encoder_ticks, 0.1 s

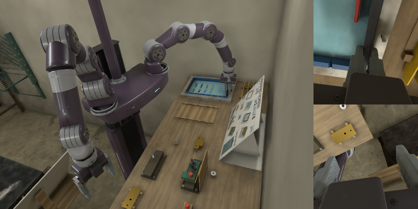R joints 43 21 14 110 0 34 -43, 322 -433 297, 0 0 -100, 0 -100 0, 94. L joints 61 67 21 65 -1 26 48, 284 592 47, -1 1 -100, 96 29 0, 10. Torso joints 893. Base. Camera 822 -565 904, -60 55 -59, 75 65 -15
2538,2284,2211,3305,2047,2440,1559,94,2738,2813,2289,2786,2032,2346,2591,10,893,0,0,2048

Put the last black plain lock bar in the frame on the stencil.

2537,2284,2211,3305,2047,2440,1559,94,2739,2828,2283,2773,2046,2356,2576,0,893,0,0,2048
